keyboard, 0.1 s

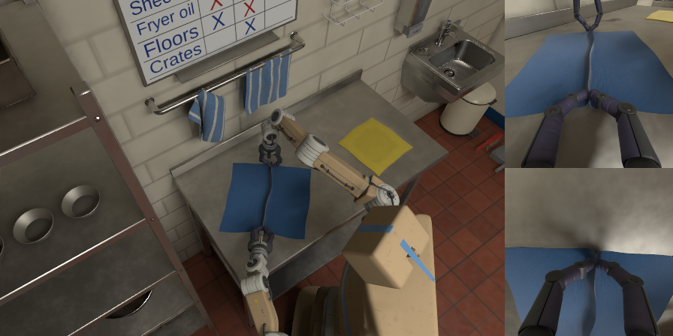R 29 1395 966, -1 100 0, 99 1 -11, 0, tips 0 1 143, 0 16 144. L -5 1398 660, 10 47 88, 99 0 -11, 0, tips 0 8 147, 0 -8 148. Camera 2299, -3 83 56, 100 3 0

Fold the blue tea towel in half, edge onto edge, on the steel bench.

R> r8 L> r8 w1
